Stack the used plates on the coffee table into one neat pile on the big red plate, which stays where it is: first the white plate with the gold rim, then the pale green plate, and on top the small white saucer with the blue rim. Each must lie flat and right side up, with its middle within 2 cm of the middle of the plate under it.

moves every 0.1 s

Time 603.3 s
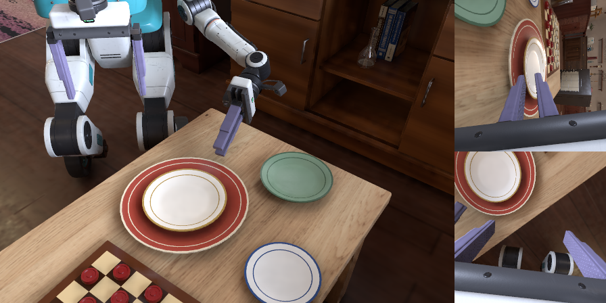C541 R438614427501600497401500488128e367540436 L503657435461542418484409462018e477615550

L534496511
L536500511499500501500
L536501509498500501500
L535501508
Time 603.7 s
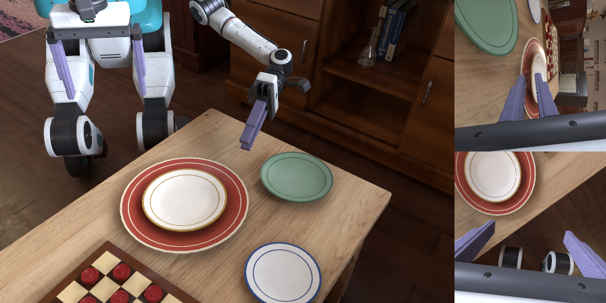C541 R438614427501600497401500488128e367540436 L518657440460539417485408464018e486614549

L534501508499500500500
L534501509
L535501509499500500500
L535500510
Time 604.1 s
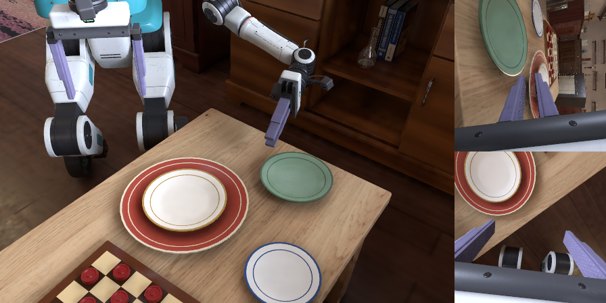C541 R438614427501600497401500488128e367540436 L534657444460538417485407465018e496613546

L535499509499500501500
L534501509
L533504508
L531507507500499500500
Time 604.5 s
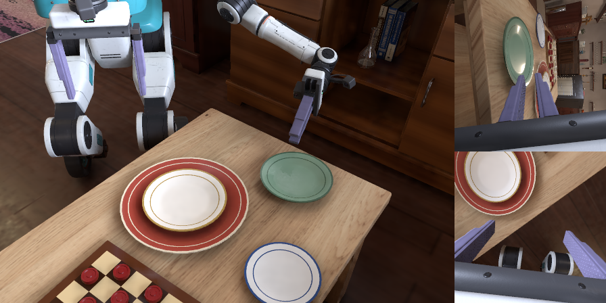C541 R438614427501600497401500488128e367540436 L548658447459536416486407466018e507610541

L525512505
L518515503
L512514502
L508511501
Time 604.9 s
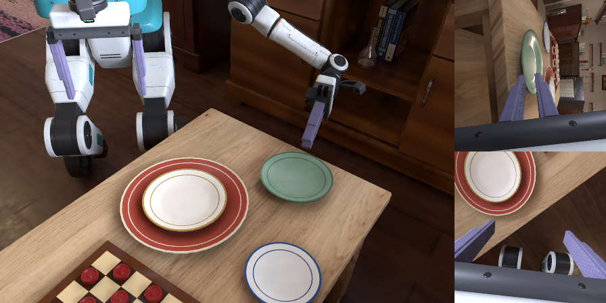C541 R438614427501600497401500488128e367540436 L556663449460536416486407467018e514607533

L505506500
hold
hold
hold
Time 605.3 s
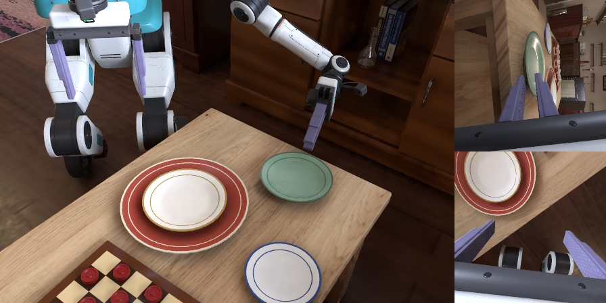C541 R438614427501600497401500488128e367540436 L557664449460537416486407466018e516606531

L499502499
L498504497
L498505495
L498506493
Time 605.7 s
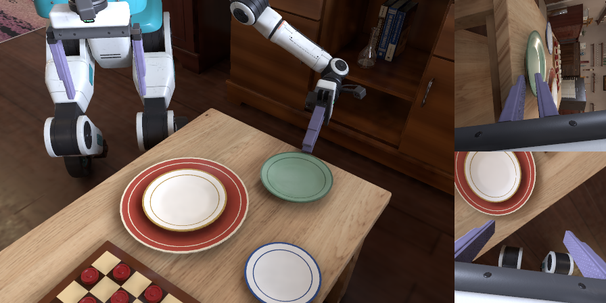C541 R438614427501600497401500488128e367540436 L556666447460537416486407466018e516606530

L498504492
L497502491
L496502491
L495501491
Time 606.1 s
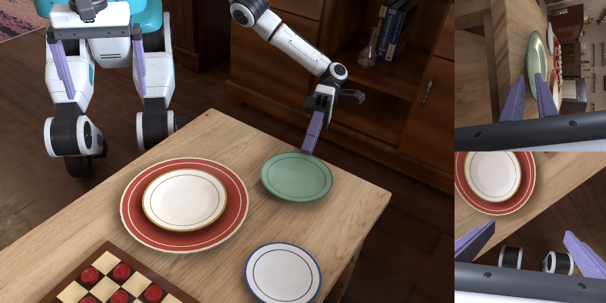C541 R438614427501600497401500488128e367540436 L554667443460537416486407466018e516606527

L496500492
L498500494
L499500497
hold
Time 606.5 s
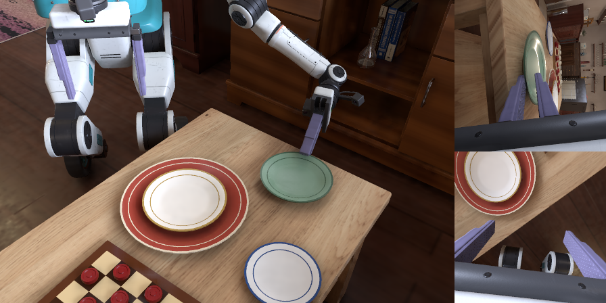C541 R438614427501600497401500488128e367540436 L553667441460537416486407466018e515607526

hold
hold
L500500500500500500482
hold
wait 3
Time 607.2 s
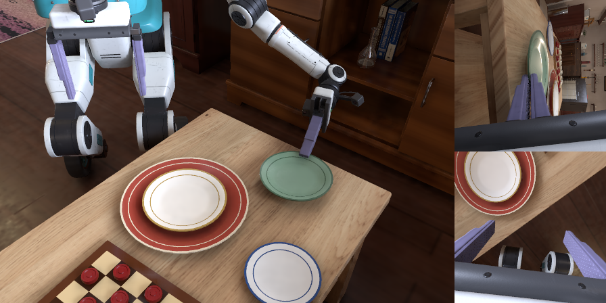C541 R438614427501600497401500488128e367540436 L553667441460537416486407466003e515607526

hold
hold
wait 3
L500498500
hold
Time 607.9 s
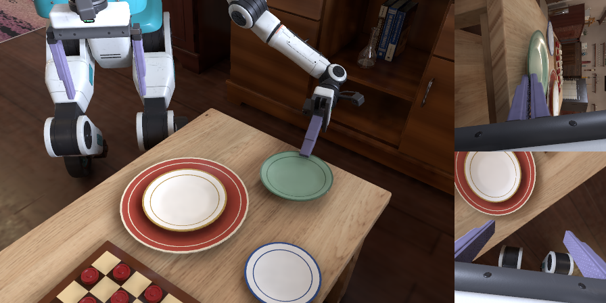C541 R438614427501600497401500488128e367540436 L553667441460537416486407465003e515607527

hold
hold
L499495500
L499491500
L498487499
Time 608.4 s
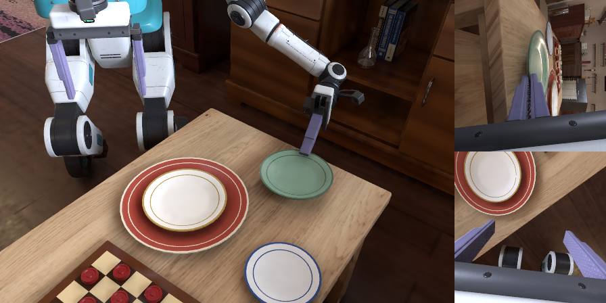C541 R438614427501600497401500488128e367540436 L553665441460537416486407465003e514607528

L497484499
L495480498498500500500
L492479498
L489481497
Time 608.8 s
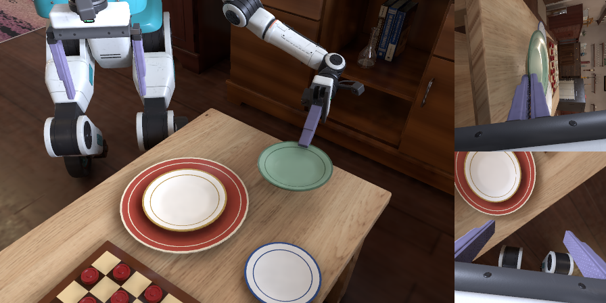C541 R438614427501600497401500488128e367540436 L551658440460537416486407466003e510609534

L486485496499501501500
L482491494
L479496493500500500500
L477498493
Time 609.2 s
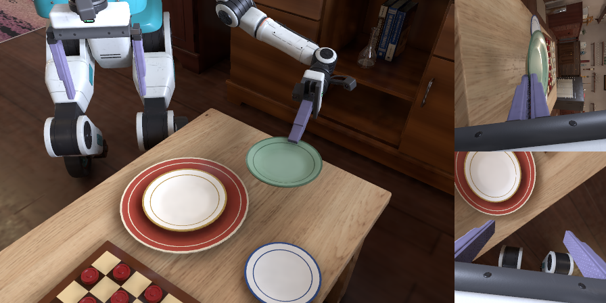C541 R438614427501600497401500488128e367540436 L544654438460538416486407465003e505611538

L477497493
L477497493500500500500
L477498493
L476499493500501500500
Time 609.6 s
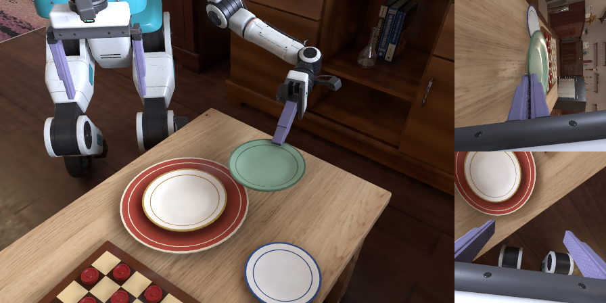C541 R438614427501600497401500488128e367540436 L533653435461539417485408464003e498613541

L475499492
L476498492
L478499493500500500500
L478499493
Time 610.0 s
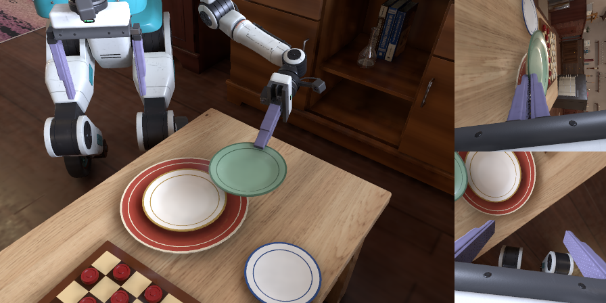C541 R438614427501600497401500488128e367540436 L523653432461540417484409463003e492615543

L477498492
L477498492500500500500
L476499491
L476498491500501500500
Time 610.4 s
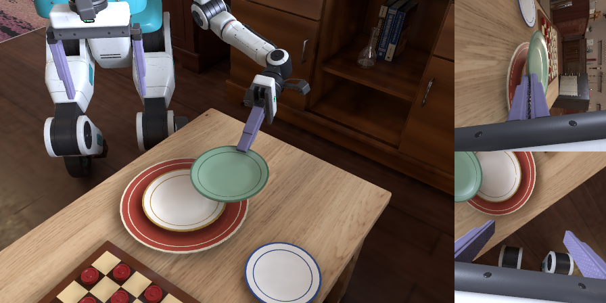C541 R438614427501600497401500488128e367540436 L513653428461542418484409462003e487616543

L477498491
L477498492500500500500
L477499492
L477499493500500500500
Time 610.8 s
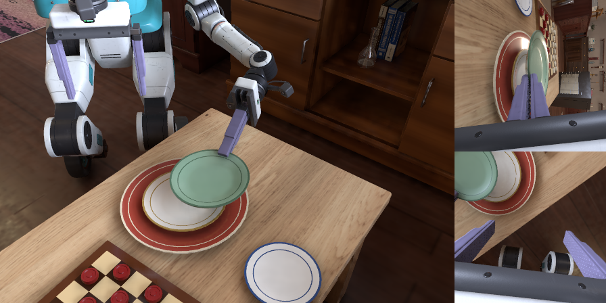C541 R438614427501600497401500488128e367540436 L503652424461543418483410460003e482617543

L478500493501501500500
L479504493501500500500
L481507494501500500500
L485510496501500500500
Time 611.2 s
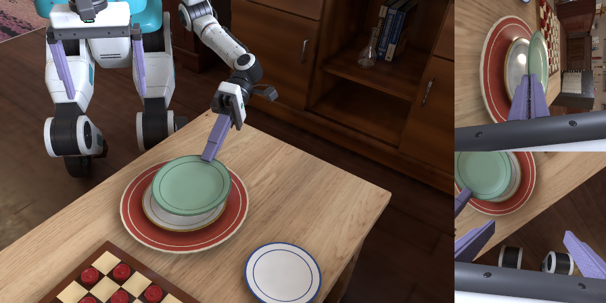C541 R438614427501600497401500488128e367540436 L494654421461545420483411458003e477617542

L488510497501500499500
L491509498501500499500
L494505498
L497502499
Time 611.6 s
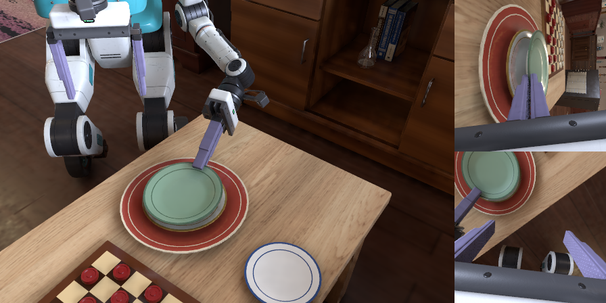C541 R438614427501600497401500488128e367540436 L490658420462547421482412456003e475617542

hold
hold
L500500501500500500500
L501502501
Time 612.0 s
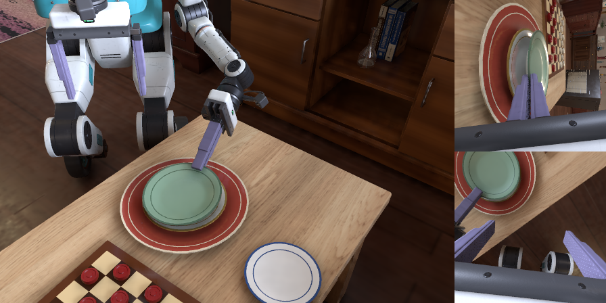C541 R438614427501600497401500488128e367540436 L489658420462548421481412456003e475617542

L501502501
L501503501
L501503502
L501503502
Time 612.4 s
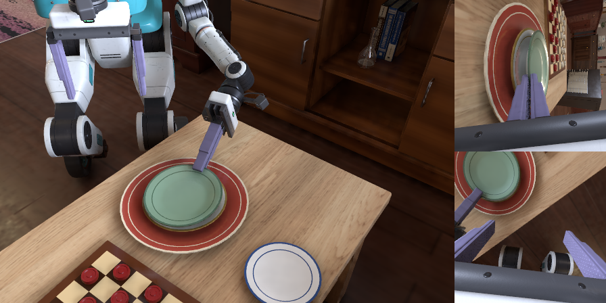C541 R438614427501600497401500488128e367540436 L490660421462548421481412456003e475617542

L500502502
L500501501
hold
L500500500
hold
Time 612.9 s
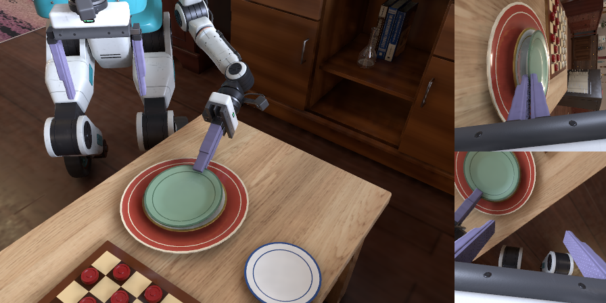C541 R438614427501600497401500488128e367540436 L490661421462548421481412456003e475617542

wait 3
L500500500500500500515
L500500500500500500512
hold
hold
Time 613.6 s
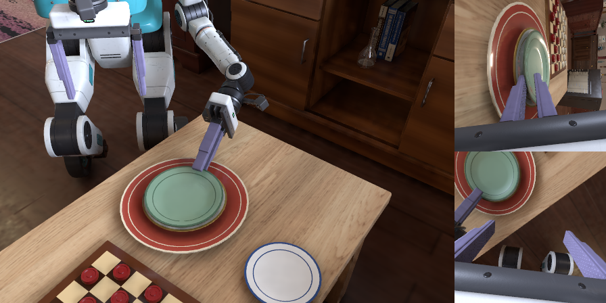C541 R438614427501600497401500488128e367540436 L490661421462548421481412456018e475617542

hold
hold
hold
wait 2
L502498505502500500500
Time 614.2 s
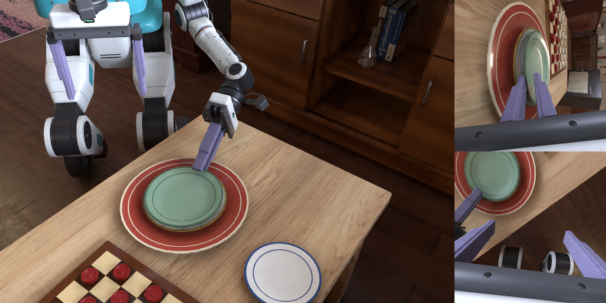C541 R438614427501600497401500488128e367540436 L490661422462548421482412456015e475617542

L504497509503500499500
L505496513504500498500
L506495516504500498500
L507493515503500499500
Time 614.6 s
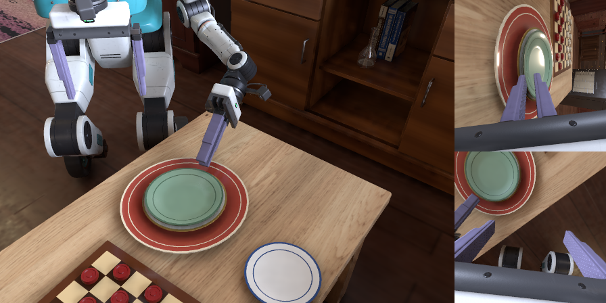C541 R438614427501600497401500488128e367540436 L492659428464554424479416450015e476616546

L505493513502501499500
L503496508
hold
L500500500
hold
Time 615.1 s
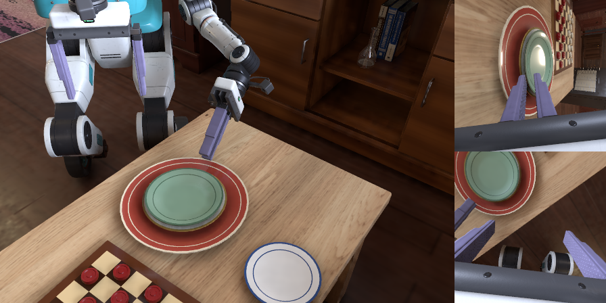C541 R438614427501600497401500488128e367540436 L494657430463555425478416450015e477615549

L500499499500500500503
L504497498501499500500
L508494497501498500500
L513490495500497500500
